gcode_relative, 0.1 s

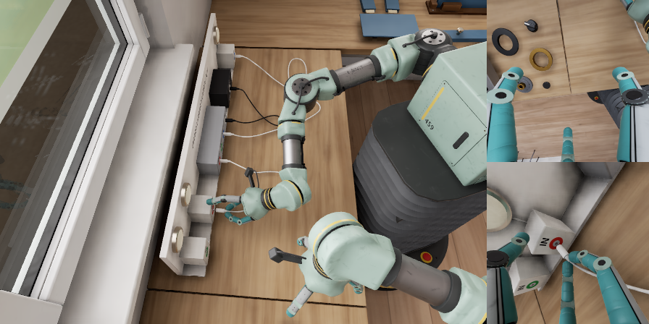R 687 -52 767, 72 -29 -63, -59 23 -78, 47, tips 0 -73 147, 9 5 146, -10 5 147. L 561 244 991, 0 0 -100, 0 -100 0, 142, tips 0 82 147, 71 -41 147, -71 -41 147. Base. Camera 716 338 1690, -11 -50 -86, -96 29 -4

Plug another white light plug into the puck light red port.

T1 G91 G1 X0.0 Y0.0 Z0.0 A0.0 B0.0 C0.0 S30.2
T1 M100 (index) -3.8 -2.2 -2.0
T1 M100 (middle) 5.5 -4.2 -3.5
